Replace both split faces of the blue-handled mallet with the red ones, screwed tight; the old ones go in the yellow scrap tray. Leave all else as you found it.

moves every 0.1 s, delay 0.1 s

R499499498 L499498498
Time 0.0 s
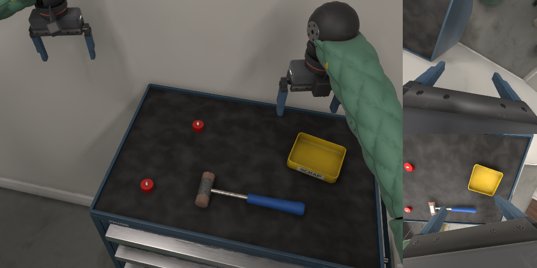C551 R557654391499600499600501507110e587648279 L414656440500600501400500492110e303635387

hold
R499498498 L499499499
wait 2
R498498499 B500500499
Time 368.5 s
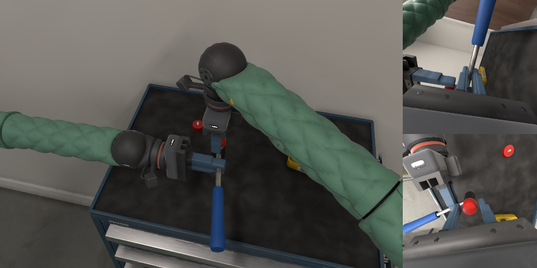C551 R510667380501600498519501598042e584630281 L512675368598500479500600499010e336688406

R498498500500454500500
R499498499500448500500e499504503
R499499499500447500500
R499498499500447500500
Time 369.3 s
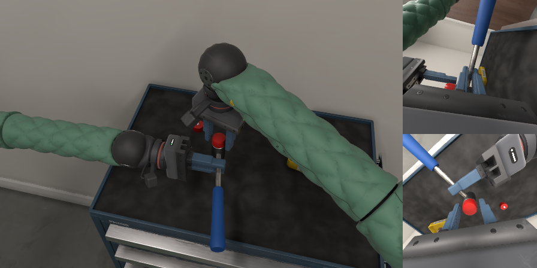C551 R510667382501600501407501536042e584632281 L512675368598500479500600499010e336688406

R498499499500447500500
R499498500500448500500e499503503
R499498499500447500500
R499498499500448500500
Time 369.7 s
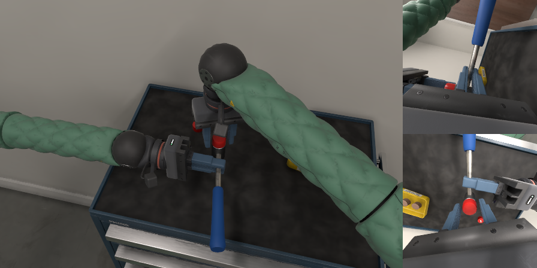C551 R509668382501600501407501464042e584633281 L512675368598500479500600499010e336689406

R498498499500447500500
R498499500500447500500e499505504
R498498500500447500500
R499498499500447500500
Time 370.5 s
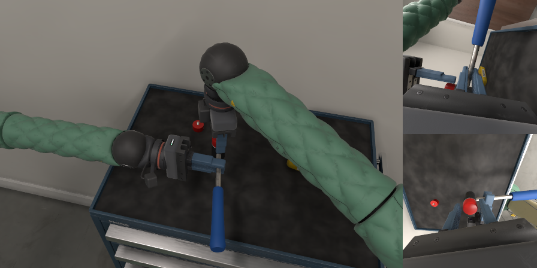C551 R508667380499600501530501404042e584636282 L512675368598500479500600499010e336688406

R498499499500447500500e499504506
R499498500500447500500
R499498500500447500500
R498498499500448500500
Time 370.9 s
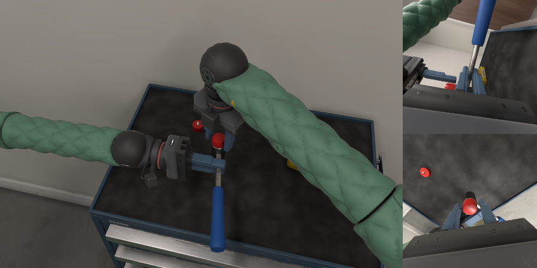C551 R508667379498600500587501450042e584637282 L512675368598500479500600499010e336688406

R498499499500449499500e499503504
R499499499500457499500
R499498499500469500500
R499498499500483500500
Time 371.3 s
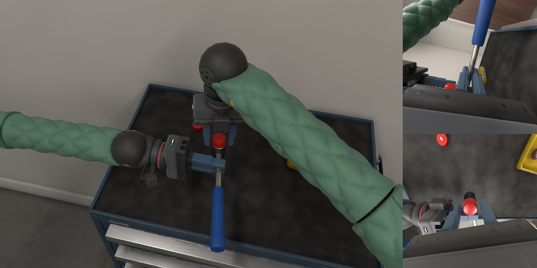C551 R509667379499600499599501513042e584637283 L512675368598500479500600499010e336688406

hold
hold
hold
R498498499500500500460
R498498499500500500460
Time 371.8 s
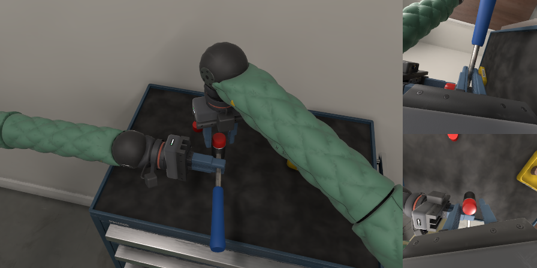C551 R509667379499600499597501523042e584637283 L512675368598500479500600499010e336688406

R498499500500500500460
R498499500500500500469
hold
hold
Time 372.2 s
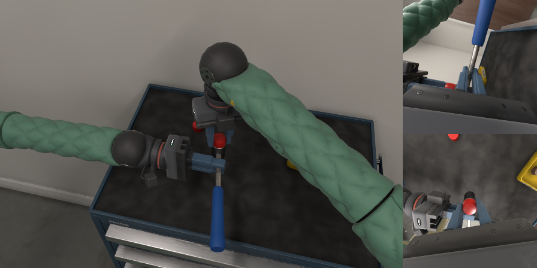C551 R509667379499600499597501523029e584637283 L511675368598500479500600499010e336688406

R499498499
hold
hold
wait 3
R498499499500511500500
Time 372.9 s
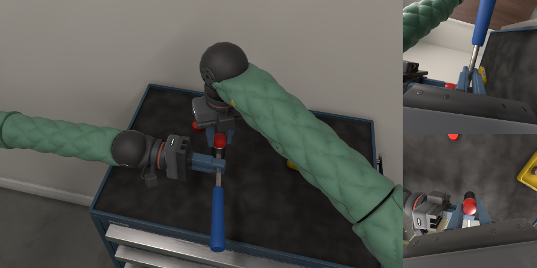C551 R509667379499600499597501523029e584637283 L512675368598500479500600499010e336688406

R498499499500523500500
R498499499500536500500
R498499499500546500500e499499503
R498499499500552499500
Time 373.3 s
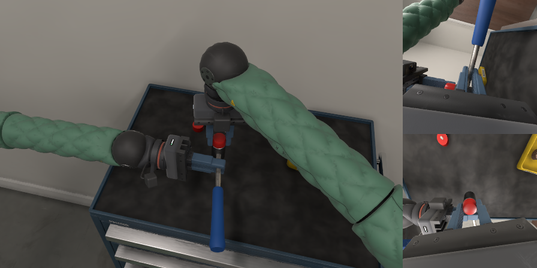C551 R509667379498600499599501486029e584637282 L512675368598500479500600499010e336688406

R498498499500553499500
R498498499501552500500
R498499499501552500500e500500502
R499499499500553500500
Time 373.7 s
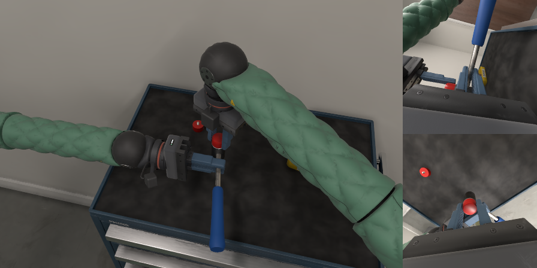C551 R508667379498600500564501423029e584636282 L511675368598500479500600499010e336688406

R498499500500554500500
R498499500500552500500e499499503 Le502495503
R498499500500553499500
R499499500500553499500
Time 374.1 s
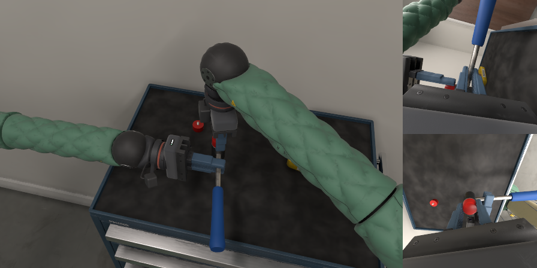C551 R508667381499600501494501400029e584635282 L511675368598500479500600499010e336688406

R498499499500553499500 L499497498499500500500
R499499499500554500500e499499503 Le503494503
R498499499500554500500
R498499499500552499500
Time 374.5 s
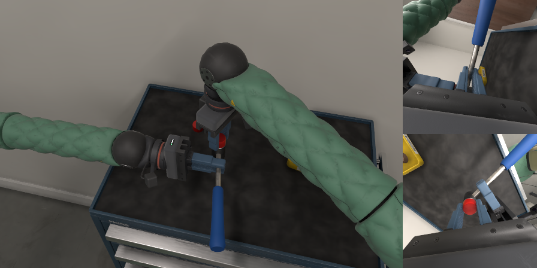C551 R508668381500600501427500432029e584634281 L512675368598500479500600498010e336688406

R498499500500552499500
R498499500500552500500e499498503
R498499500500553500500 Le503494503
R498499499500552500500
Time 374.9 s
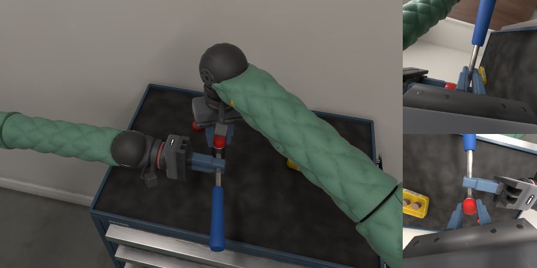C551 R509667382501600501400501500029e584632281 L512675368598500479500600498010e336688406

R498499499500552500500
R498498499500553500500e498497504
R498499499500553500500
R498499499500553500500
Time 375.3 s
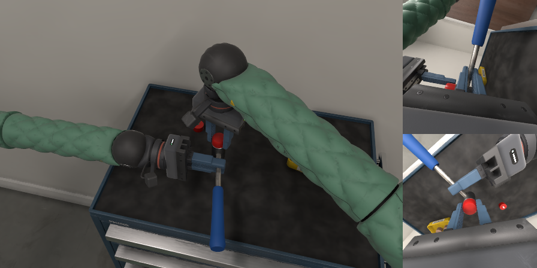C551 R510668381501600500426501567029e584631281 L512675368598500479499600498010e336689406

R498499500500553500500
R498500500500554500500
R498500500500551500500e499499504
R499499500500543501500
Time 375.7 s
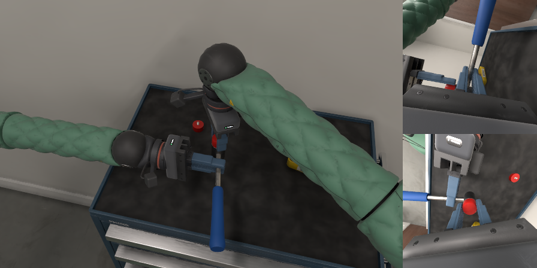C551 R510668380501600499492501600029e584630281 L511675368598500479500600498010e336689406

R499499499500531501500
R499500499500517500500
hold
R498499500500501500500
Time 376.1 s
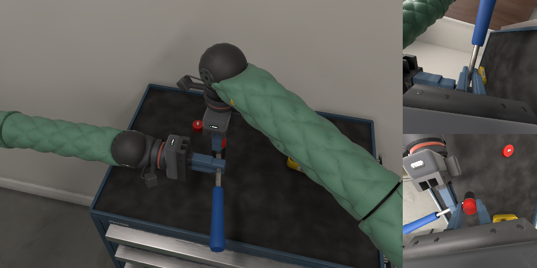C551 R510667380501600499529501596029e584630281 L512675368598500479500600498010e336688406

hold
R498499500500500500514
R498499499500500500513
hold
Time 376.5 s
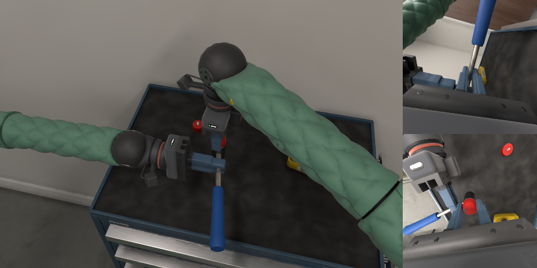C551 R510668380501600498529501596033e584630281 L512675368598500479500600498010e336688406

hold
R499498500500498500500
R499498500500489500500
R498498499500478500500
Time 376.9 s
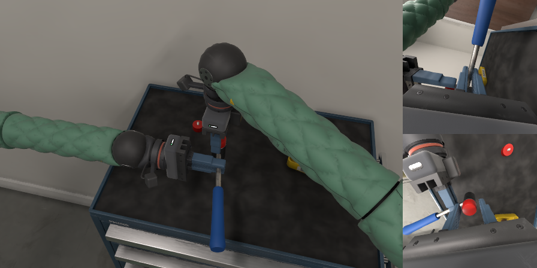C551 R510668380501600498524502597042e584630282 L512675368598500479500600499010e336688406

R498498499501464500500
R499498499501454500500e499504503
R499498499500448500500 Le502496502
R498498499500447500500e499503503
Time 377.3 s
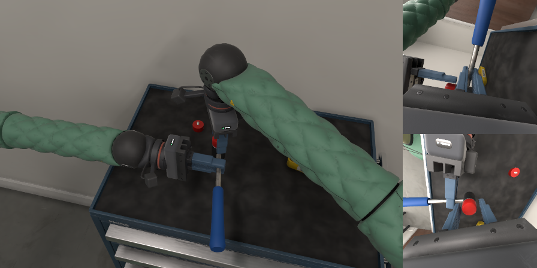C551 R510667381501600499465501594042e584631281 L512675368598500479500600499010e336688406

R498499499500448500500
R498497499500447500500
R498498499500447500500
R498499499500447500500e499504504
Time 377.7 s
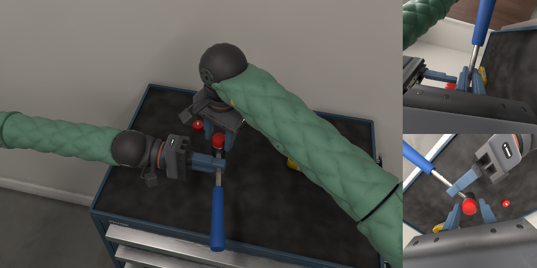C551 R509668381501600500411501545042e584633281 L512675368598500479500600499010e336689406

R499498499500447500500
R499498499500447500500
R499499499500447500500
R498498499501447500500e499504503
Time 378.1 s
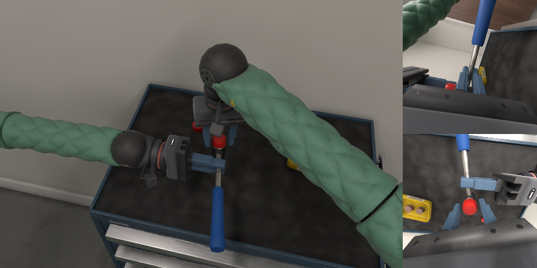C551 R509668382501600501404501473042e584634282 L512675368598500479500600499010e336688406

R498498499501447500500 Le502495502
R498498499500447500500
R498499499500447500500
R498497500500447500500e498502505
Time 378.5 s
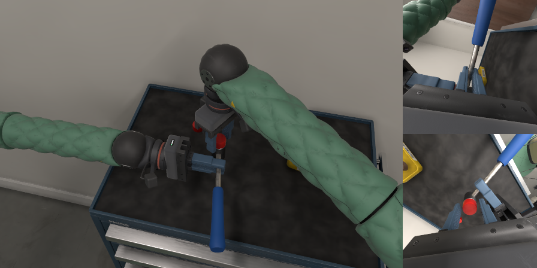C551 R508668381500600501448501414042e584635282 L512675368598500479500600499010e336688406

R499498499500447500500
R498498499500448500500
R498499499500447500500
R498499499500448500500
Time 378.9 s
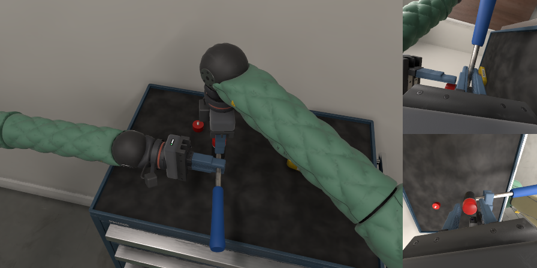C551 R507668380499600501520501402042e584636282 L512675368598500479500600499010e336688406

R499499499500447500500e498503504
R499498499500448500500
R499498500500447500500
R498499500500447500500
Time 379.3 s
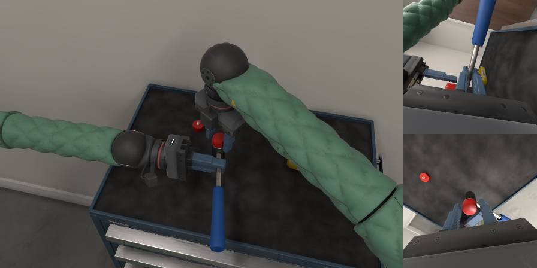C551 R508668379498600500582501443042e584637282 L512675368598500479500600499010e336688406

R498498500501448500500e498503505
R499498499501449500500
R499498499500457499500
R498498499500469499500
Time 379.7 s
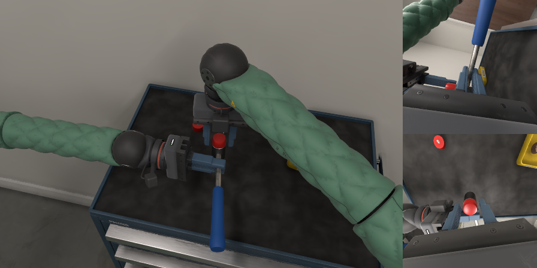C551 R509668379499600499600501508042e584637282 L512675368598500479500600499010e336688406

R498498499500484500500
R499498499500494500500
hold
hold
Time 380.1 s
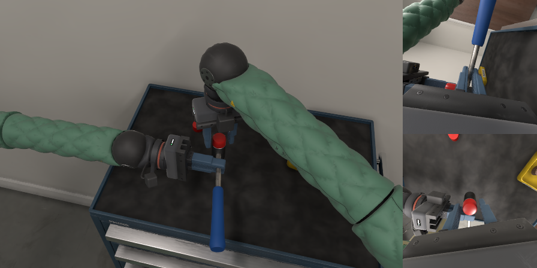C551 R509668379499600499597501523042e584638283 L512675368598500479500600499010e336688406

R498499499500501500460
R498499499500501500460
R498498499500500500460
R498498499500500500490
R498498499500500500490
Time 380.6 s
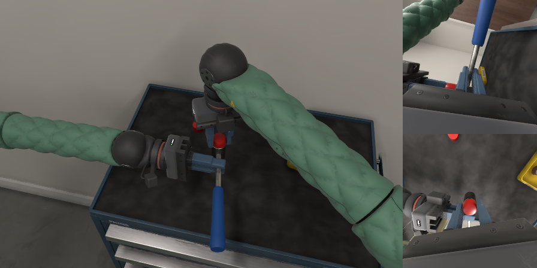C551 R509668379499600499597501523030e584638283 L512675368598500479500600499010e336688406

R499498499500500500490
hold
hold
hold
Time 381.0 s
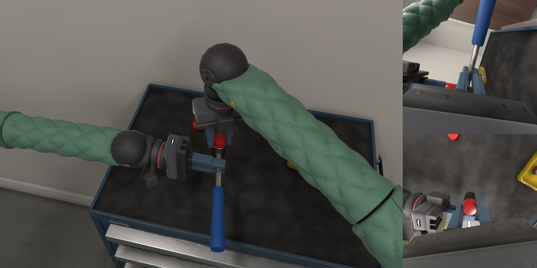C551 R509668379499600499597501523030e584638282 L512675368598500479500600499010e336688406

hold
R498498499500510500500
R498498499500522500500
R498498499500537500500e499499503
R498498499500544500500
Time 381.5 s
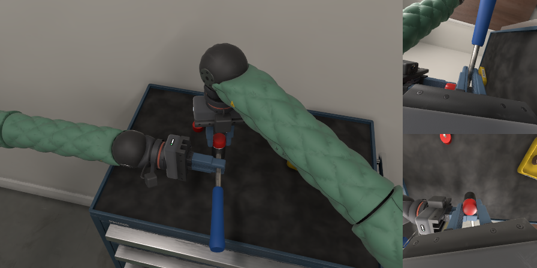C551 R509668379499600499600501496030e584637282 L512675368598500478500600499010e336687406

R498498499500496500500
hold
hold
hold
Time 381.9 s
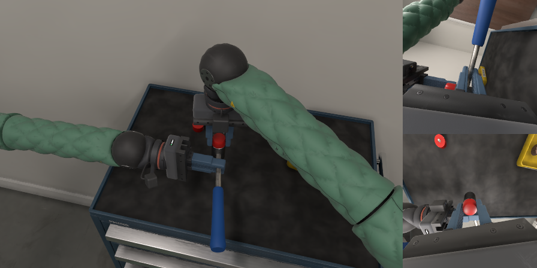C551 R509668379499600500600501498030e584638282 L512675368598500479500600499010e336690406

hold
R499499499500507500500
R499499499500515500500
R499498499500520500500 L498497499
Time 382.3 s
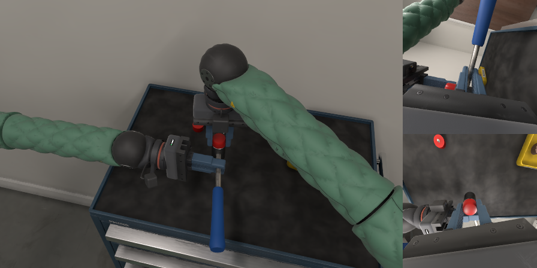C551 R509668379499600500599501489030e584638282 L512675368598500478500600499010e336687407

R498498499500519500500
R498498499500513500500
hold
hold
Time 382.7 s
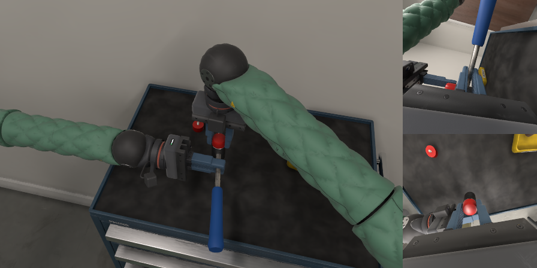C551 R508668379499600500596501472030e584638282 L511675368597500478500600499010e336687407

R499498499500508500500
R499498499500516500500
R498498499500520500500
R497498500500520500500
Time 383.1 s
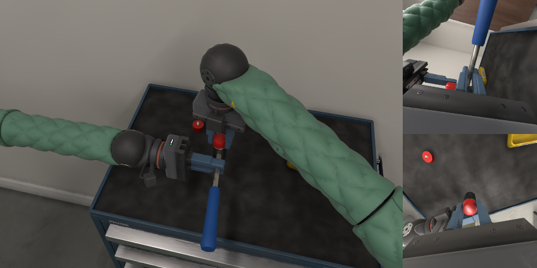C551 R509668379500600500590500457030e584638282 L511675368598500478500600499010e335687407

R496498500500514501500
hold
hold
R499498499500500500500
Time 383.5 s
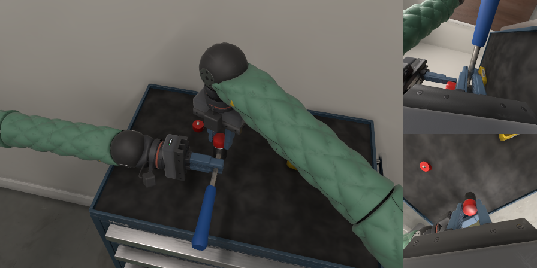C551 R509668379500600500585500447030e584638282 L511675368598500478500600499010e335687406

hold
R498499499
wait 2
R498498499500500500500
hold
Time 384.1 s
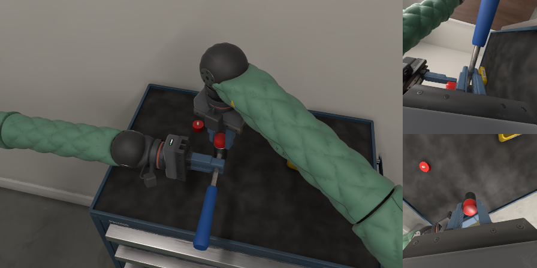C551 R509668379501600500585499448029e584637282 L511675368598500479500600499010e336688406

hold
hold
R498498499
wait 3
R498498499500500500523
hold
hold
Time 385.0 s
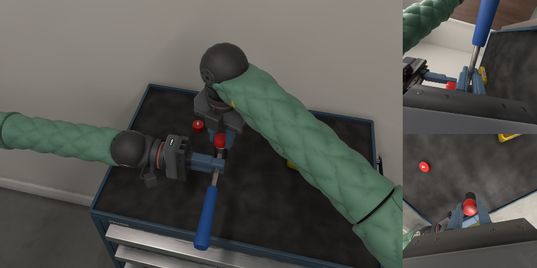C551 R509668379501600500585499448030e584638282 L511675368598500479500600499010e336689406

hold
hold
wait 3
R496494499500501501500
R494489499500502502500
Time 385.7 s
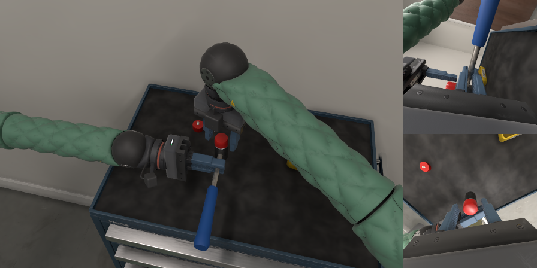C551 R509667379501600500585499448052e584637282 L511675368598500479500600499010e336688406

R495481499
R498476500
R501473500500502500500
R505474501500505500500
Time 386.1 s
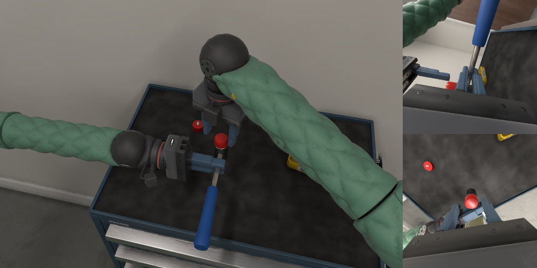C551 R508660379499600500584501446052e584634284 L511675368598500479500600499010e336688406

R511481502500510500500
R517490503500513500500
R522494504501516500500
R523496504501518500500
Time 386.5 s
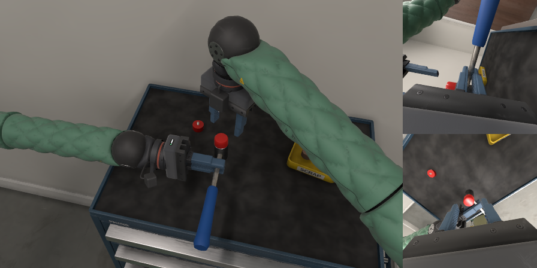C551 R514654381498600500575501434052e584633281 L511675368598500479500600499010e336688406

R521497504500518500500
R521498505500518500500e501499497
R521497505500517500500 L499498499498500501500
R523496505500517500500 L499499499497500503500
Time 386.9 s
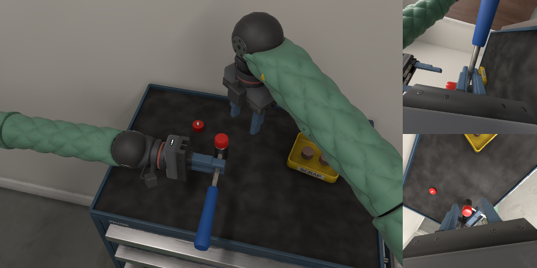C551 R524653383498600501556502417052e586632278 L511675368598500479500600499010e336688406

R524497504500518500500 L499500498495500505500
R523497505501518499500 L499499498494500507500
R523496505501517499500 L500499498493500509500
R522496505500517500500 L500499499492500510500
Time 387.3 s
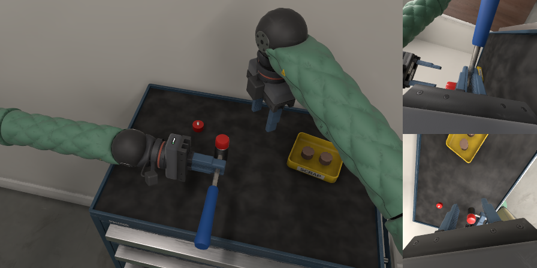C551 R534653385499600501534502406052e586632275 L512676368597507479492599493010e337682408

R522497505500518500500 L500501499491499512500
R521498505500518500500 L500501499490498514500
R521498504501517500500 L500502498490498514500
R522497504501517499500 L500502498490497514500
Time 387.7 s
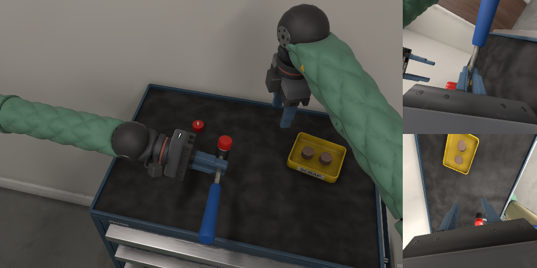C551 R543652388498600501509502400052e587632273 L512677368595521479474595481010e339671412

R523496504500518499500 L500502497490497514500
R522496505500518500500 L500502497490496515500
R521497505500517500500e499498503 L499502498490496515500
R521498505501517500500 L499503497490495514500
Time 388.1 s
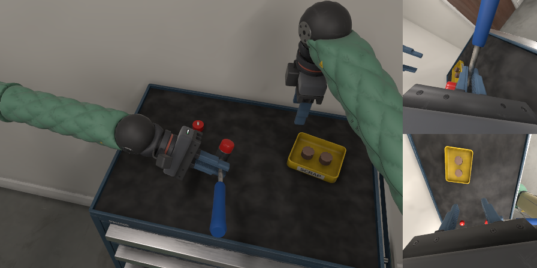C551 R553652390499600502484502401052e587631272 L513679368590538480457584467010e344663414

R519497504501516500500 L499503498491494514500e515482504
R517498504500514500500 L499504498491494514500
R514498503500511499500 L499503498491494514500
R511498503500509499500 L499504498491493513500
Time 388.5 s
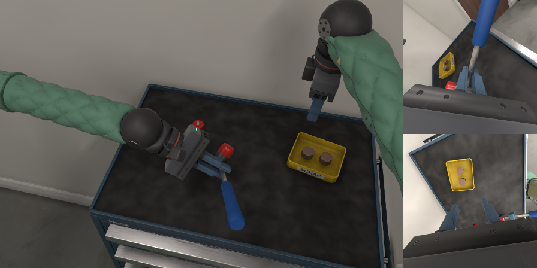C551 R562652393499600502463502407052e587631272 L513681367582554482445569453010e349656415

R507498501500507499500 L498504499492493513500
R504497501500505500500 L498504499492493514500
R501497500501503500500 L499504499493492513500
L499506499493491513500
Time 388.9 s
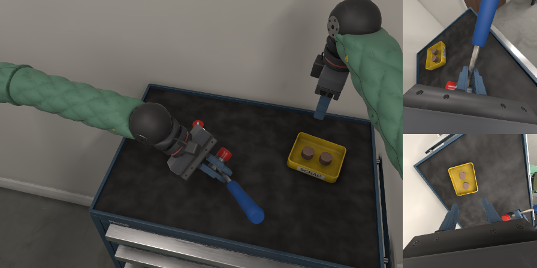C551 R565652394500600502455502411052e587631272 L513684367572568484438551441010e355650415

R499498499 L498506498493491513500
L498505499493491513500
L498506499494490513500
L498506499495490513500
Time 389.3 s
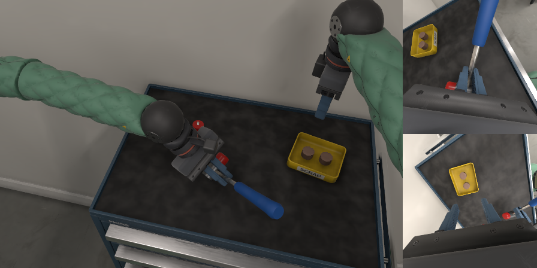C551 R566652394500600503454503411052e587631271 L514687367560579486439534428010e362645415

L498506498496490512500
L498507498496489512500
L498507499496489512500
L499507500496489513500
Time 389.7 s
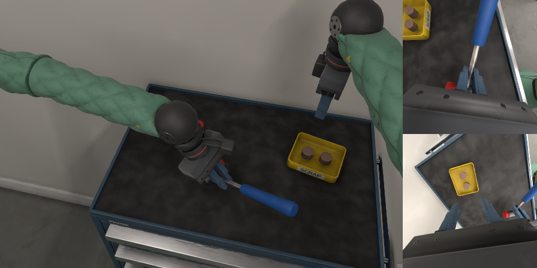C551 R566652394500600503454503411052e587631271 L513691367546588490446518418010e370641414

L499508500497489512500
L498508499498488512500
L498508499499488512500
L498508498499488511500
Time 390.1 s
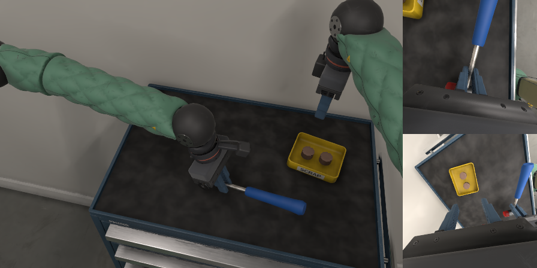C551 R566652394500600503454503411052e587631271 L513696367529595493458506409010e379637412

L498508499499489510500
L498507499499490509500
L498505500500492507500
L498504499500494505500
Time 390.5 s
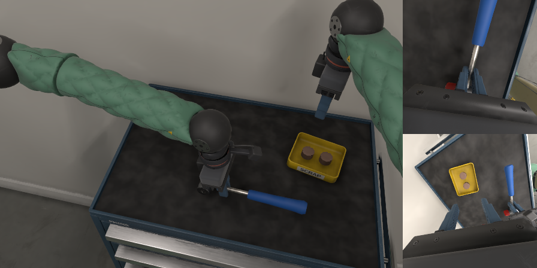C551 R566652394500600503454503411052e587631272 L513700367515599496473500404010e386635409

L499501499500496503500
L498500499500497502500
hold
L499497499500499499500
